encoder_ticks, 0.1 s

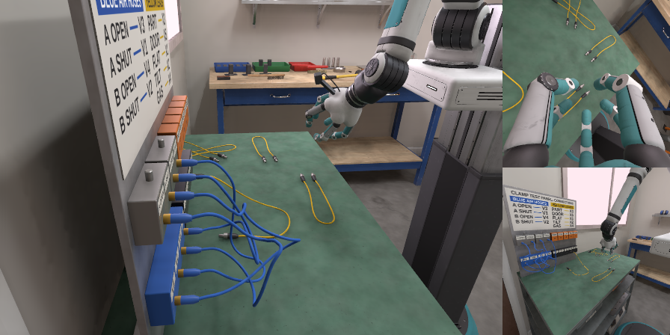R joints -44 32 125 120 -55 85, 450 132 221, 37 -62 -69, -93 -25 -28, 50, tips 0 -33 146, 31 -10 147, 19 27 146, -19 27 146, -31 -10 147. Torso joints 849. Base. Camera 638 1001 520, 1 -90 -45, -100 -1 1
1546,2415,3474,3418,1425,3019,50,0,-33,146,31,-10,147,19,27,146,-19,27,146,-31,-10,147,849,0,0,2048

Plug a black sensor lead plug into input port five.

1590,2498,3410,3472,1433,3035,50,0,-33,146,31,-10,147,19,27,146,-19,27,146,-31,-11,147,849,0,0,2048
